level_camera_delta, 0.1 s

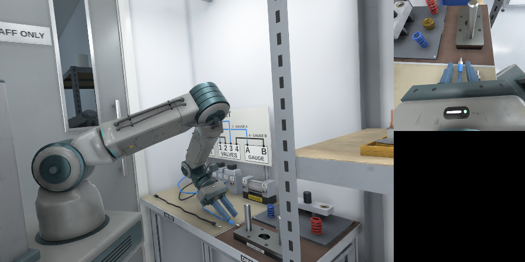R 83 357 799, 53 67 -53, -71 0 -70, 29. Base. Camera 389, -1 8 100, 100 8 0

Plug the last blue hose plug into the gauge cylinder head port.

R504511495499497500500
